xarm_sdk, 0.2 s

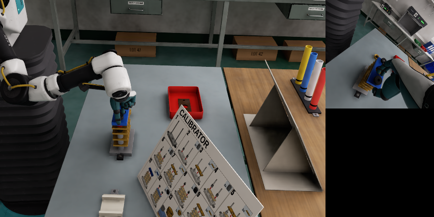R 446 -391 967, 0 0 -100, 11 99 0, 42, tips 14 18 124, 24 75 125, 6 75 125, -10 40 66, -22 39 60. Base. Camera 498 -1347 1683, 8 81 -58, 100 -8 3
arm.set_servo_cartesian([446.4, -391.1, 967.4, 179.9, -0.1, 174.0])
arm.set_gripper_position(372)
arm.move_thumb(14.5, 17.8, 124.4)
arm.move_index(24.0, 74.7, 125.2)
arm.move_middle(6.2, 75.1, 125.2)
arm.move_ring(-10.1, 39.9, 66.2)
arm.move_little(-21.6, 39.2, 59.7)
base.move(0.0, 0.0, 0.0)

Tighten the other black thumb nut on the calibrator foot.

arm.set_servo_cartesian([445.6, -391.2, 967.5, 179.8, -0.1, 175.0])
arm.set_gripper_position(375)
arm.move_thumb(14.8, 17.4, 124.3)
arm.move_middle(5.4, 75.3, 125.1)
arm.move_ring(-10.1, 39.9, 66.3)
arm.move_little(-20.9, 39.1, 59.0)
